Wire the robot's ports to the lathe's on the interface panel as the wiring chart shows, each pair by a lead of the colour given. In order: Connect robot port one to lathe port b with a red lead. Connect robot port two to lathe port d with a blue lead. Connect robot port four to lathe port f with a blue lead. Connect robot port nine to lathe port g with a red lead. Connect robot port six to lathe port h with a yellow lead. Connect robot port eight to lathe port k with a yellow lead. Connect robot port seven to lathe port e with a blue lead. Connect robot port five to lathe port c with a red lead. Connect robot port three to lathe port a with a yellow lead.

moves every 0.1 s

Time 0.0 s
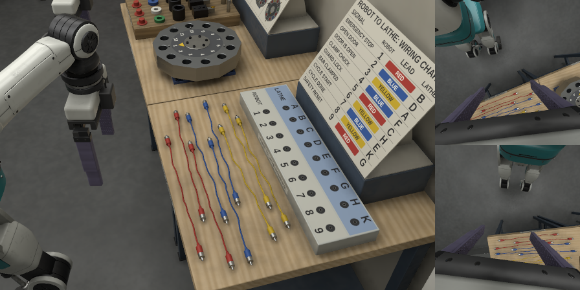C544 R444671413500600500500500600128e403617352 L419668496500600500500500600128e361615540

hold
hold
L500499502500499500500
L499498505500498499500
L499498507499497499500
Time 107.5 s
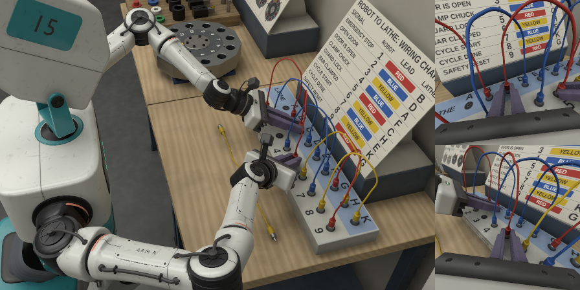C544 R553733472553548570580499440014e500683355 L561732504589546500500500400014e447678550

R500504499e499488504 L500505501
R500501499 L500501501
R500499499 L500499501
R500498499
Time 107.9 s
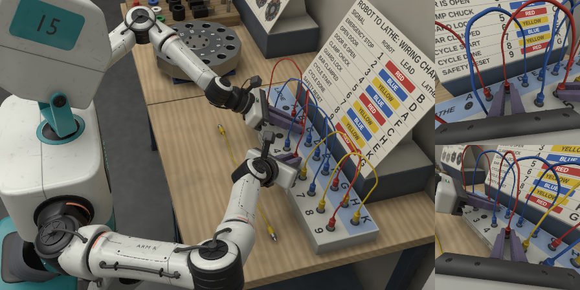C544 R553733472552551569580500440014e500679356 L561732504587549500500500400014e447677550

hold
hold
R500498499500501500510 L500499500500500500510
hold
R500498499500500500500
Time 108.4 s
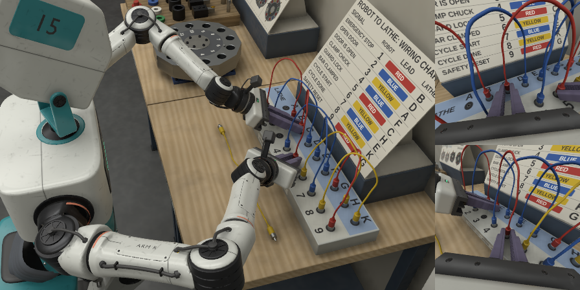C544 R553733472552551568579500439014e500679356 L561732504587549500500500400014e447676550

hold
hold
L500500500
R498498498 L497498500
R496493495 L493493500
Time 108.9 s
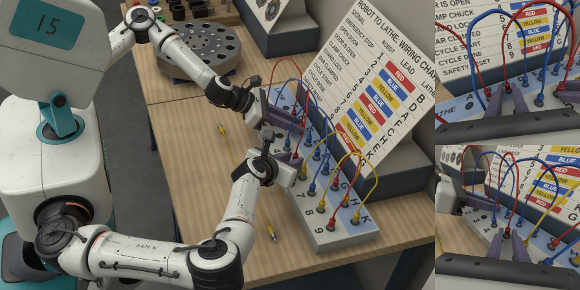C544 R553732472552551569580500439024e499679355 L560732504587549500500500400024e447676550

R493489491 L486489500
R489486487 L477487500
R487486485 L469487500e481490511
R487489484e489491484 L464490500e478490512
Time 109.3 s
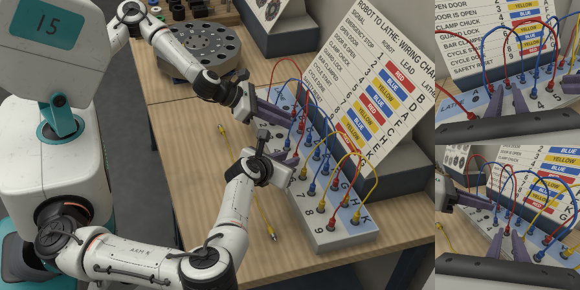C544 R548726466552551569580500439024e496676349 L551726504587548500500500400024e440673554

R488494483498499500500e489489486 L462494500501501502500
R487496483495497501500 L460496500504503505500
R488498484491496502500 L465498501506505508500
R491499486487495502500 L473500502508507511500
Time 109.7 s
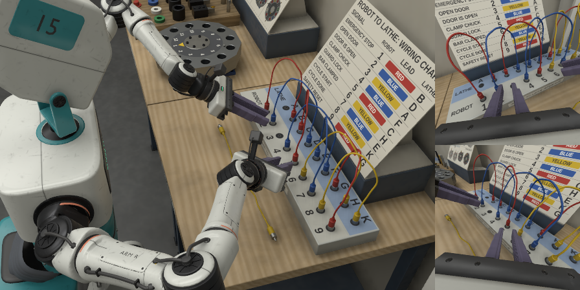C544 R543724459549556567582497442024e491669343 L534724504584554499496505400024e429668559

R493499488485493503500e493480505 L480500502509509513500
R493499488484493503500e497489505 L483500502509510514500
R492500488484493503500e498491506 L484499502510509514500
R491500488484492503500e498490507 L484500502510509513500
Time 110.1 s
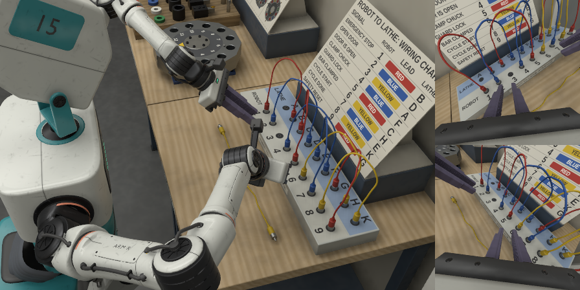C544 R540724453540572556587488453024e488662345 L526724505572570497480516403024e424660558

R491499487485492503500 L485500502509510513500
R491500485485493503500 L486500503509510514500
R492501485484493503500 L487500503510509514500
R494501485484493503500 L487501504510509513500
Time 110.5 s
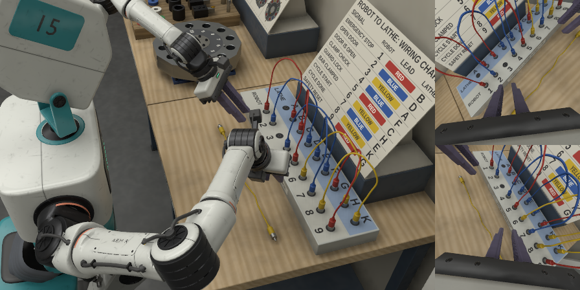C544 R536724447531585542593482467024e488659349 L519723506556583499462524411024e425656555

R495502485485493503500 L488503505509509513500
R496503485485493503500 L489503506509509513500
R496504484485493503500 L489503506510510513500
R497504484484493503500 L489504506510510513500
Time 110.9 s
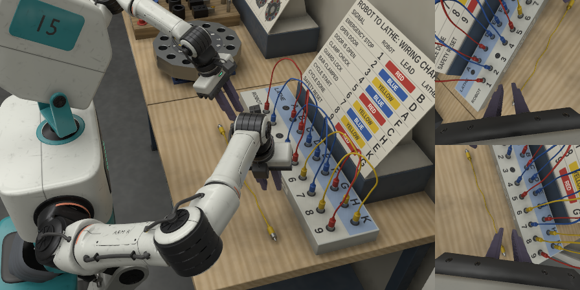C544 R534725440523594524596481482024e489656355 L514725509538592504444527421024e429654551

R498504485484493503500 L490504506510509513500
R499504485485493502500 L491504506510509513500e515494484
R500505485485493502500 L491505506509509513500e515495484
R501505485485494503500 L492505507509509513500
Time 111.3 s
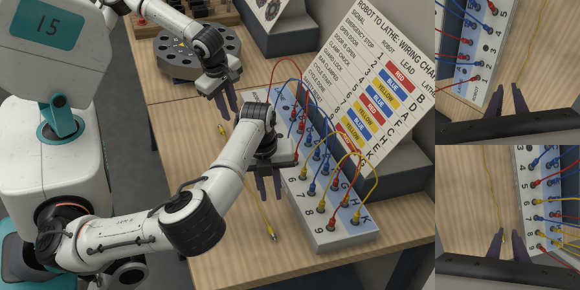C544 R533727433518598503598482498024e491654362 L510726511521597514429525434024e435652545

R501506485484493503500 L493506508510509513500
R501506485484493502500 L493506507510509513500
R500507486485493502500 L493507506510509513500
R500509488485493502500 L493508506509509513500
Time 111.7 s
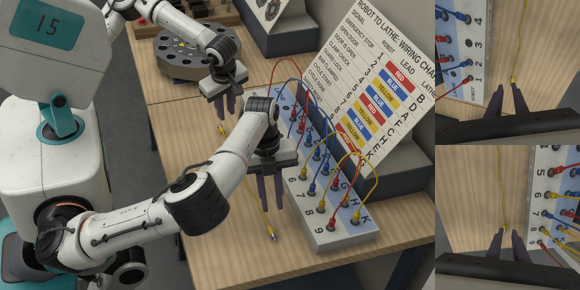C544 R533729427515597482598487512024e492654371 L507729514504596527416517449024e443652538

R501510489485493503500e502500525 L494510505509509513500
R501511491485493503500e502501526 L495511505510509512500
R500511492486494502500e504505524 L496512504509509512500
R500512494488494502500 L498512502508508510500
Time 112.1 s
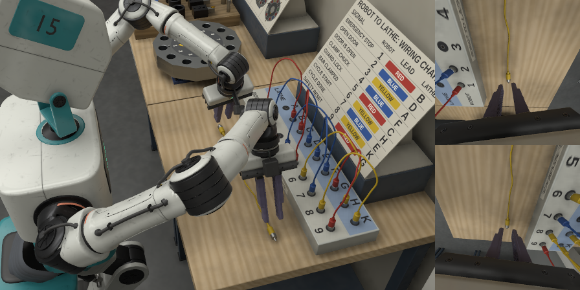C544 R533734422514591462597496524024e494655382 L504734516490591540407506463024e451655530

R501512497490495501500 L499512501506506508500
R500512498493497501500 L499511501504504505500
R500508499496498500500 L499508501503502503500
hold
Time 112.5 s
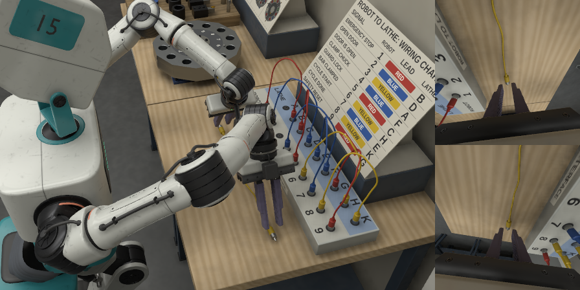C544 R534739421515587452595500530024e495658388 L504739517485587548405500469024e455658526

R500501500500500500500
hold
hold
hold
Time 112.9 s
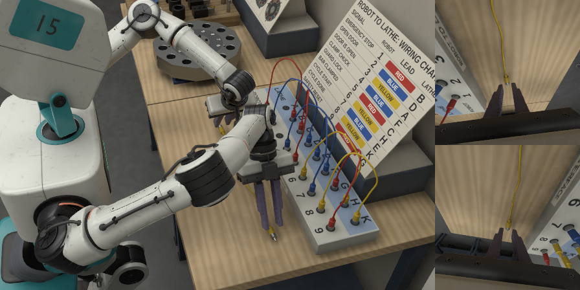C544 R534739421515587452595500530024e495658388 L504739517485586548405500470024e456658526

R500504501 L501505500
R501510501 L501510501499500499500
R501513500 L500513501
R501513500 L500513500500500500500
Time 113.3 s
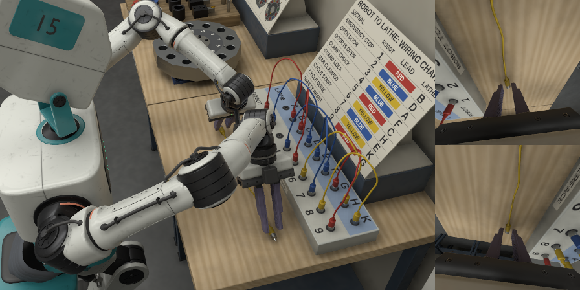C544 R534743422515587452595500530024e496660388 L504743517485587547405500470024e456660527

R500511500 L500511500
R500507500 L500507500
R500503500 L500503500
hold
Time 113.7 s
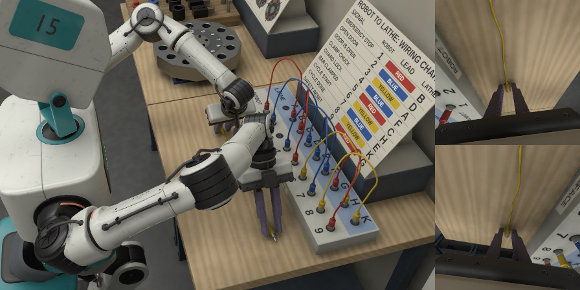C544 R534746421515586452595500530024e497662389 L504746517485587547405500470024e457661526

hold
hold
R500500500501500500476 L500500500500500500476
hold
hold
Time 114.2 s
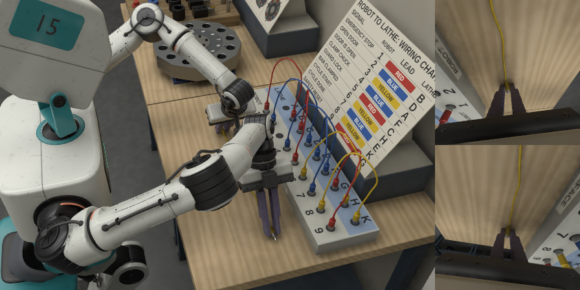C544 R534746421515587453595500530014e497661388 L504746517485587547405500470014e457661526

hold
hold
hold
R499495502 L500495500
R499486504502501500500 L500486499498499499500
